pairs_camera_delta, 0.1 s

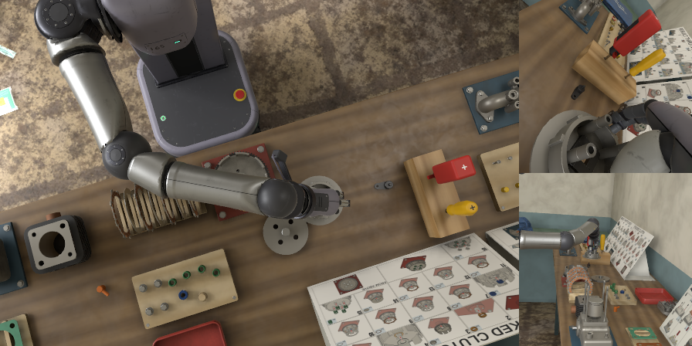R 128 56 983, 0 11 99, 100 4 -1, 70, tips 13 -1 105, 20 82 106, 5 82 106, -8 36 47. Base. Camera 1122, 0 -11 -99

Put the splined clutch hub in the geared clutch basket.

position x=-1 y=-1 z=+0 rotation rx=+0.0 ry=+0.0 rz=-0.2 grip=-15 thumb thumb_x=+2 thumb_y=+33 thumb_z=-2 index index_x=-1 index_y=-18 index_z=+1 middle middle_x=+0 middle_y=-16 middle_z=-1 ring ring_x=+0 ring_y=+0 ring_z=+0 | base forward=+0 left=+0 turn_left=+0.0
